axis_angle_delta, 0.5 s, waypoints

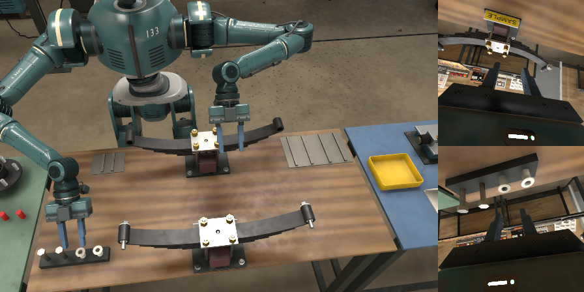R 630 -204 112, 70 1 -71, 0 100 1, 37. L 475 258 273, 71 -1 -71, 1 100 0, 45. Base. Camera 1061 141 1004, -63 9 -77, 13 99 1

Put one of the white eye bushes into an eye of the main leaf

right position: -0.1 -0.1 -2.2; rotation: 0.31 0.78 -0.55 0.8
left position: 0.0 0.0 0.0
base: 0.0 0.0 0.0
